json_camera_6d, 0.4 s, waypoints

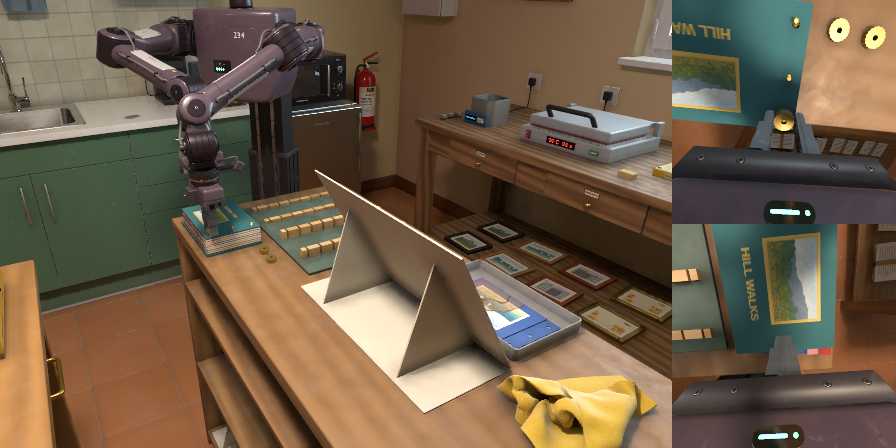R -352 -74 1374, 9 95 30, -85 23 -47, 0. L -302 12 1215, 0 90 43, 53 36 -76, 25. Base. Camera 603, 0 -90 -43
{"right": {"position": [-0.352, -0.074, 1.374], "rotation": [0.511, 0.211, -0.833, -0.855, 0.225, -0.467], "gripper": 0.000}, "left": {"position": [-0.302, 0.012, 1.215], "rotation": [0.846, -0.234, 0.479, 0.533, 0.363, -0.765], "gripper": 0.025}, "base": [0.000, 0.000, 0.000]}

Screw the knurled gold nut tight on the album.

{"right": {"position": [-0.352, -0.074, 1.374], "rotation": [0.511, 0.210, -0.834, -0.855, 0.225, -0.467], "gripper": 0.000}, "left": {"position": [-0.303, 0.012, 1.215], "rotation": [0.923, 0.164, -0.347, -0.384, 0.398, -0.833], "gripper": 0.040}, "base": [0.000, 0.000, 0.000]}
